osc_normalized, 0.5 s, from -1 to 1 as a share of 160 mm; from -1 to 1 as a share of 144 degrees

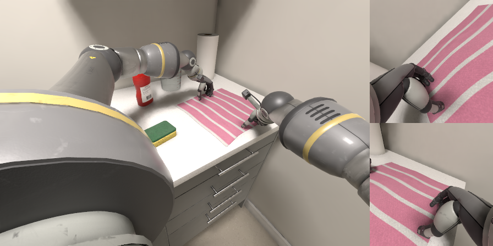R 679 342 12, -8 46 -88, 99 17 0, 32, tips 13 7 105, 13 67 105, 5 37 62, -8 33 56, -18 33 50. L 659 585 13, 0 0 -100, -100 -8 0, 46, tips 13 -10 105, 18 -70 106, 3 -68 105, -10 -69 102, -23 -69 92. Camera 239 73 361, 41 68 -61, 86 -52 0

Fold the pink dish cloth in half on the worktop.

[0.000, -0.001, -0.004, 0.000, 0.000, 0.000, 0.64, 0.000, 0.023, 0.000, 0.001, -0.021, 0.001, 0.000, 0.000, 0.000, 0.000, 0.000, 0.000, 0.000, 0.000, 0.000, 0.000, 0.001, -0.005, 0.000, 0.000, 0.000, 0.19, -0.001, -0.017, 0.000, 0.000, 0.043, 0.000, 0.000, 0.042, -0.001, 0.000, 0.046, 0.000, -0.002, 0.056, -0.001]
